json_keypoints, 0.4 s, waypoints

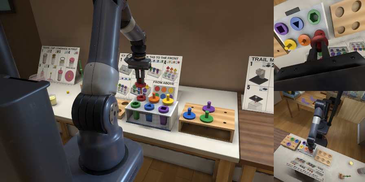R 533 68 198, 0 0 -100, 0 100 0, 15. Base. Camera -326 -326 596, 81 39 -43, 41 -91 -6
{"arm": {"points": [533.3, 68.1, 318.1, 533.2, 50.2, 198.1, 533.2, 85.1, 198.0]}, "base": [0.0, 0.0, 0.000]}

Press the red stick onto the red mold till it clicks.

{"arm": {"points": [533.0, 69.4, 308.3, 533.3, 55.9, 188.4, 533.3, 82.9, 188.3]}}
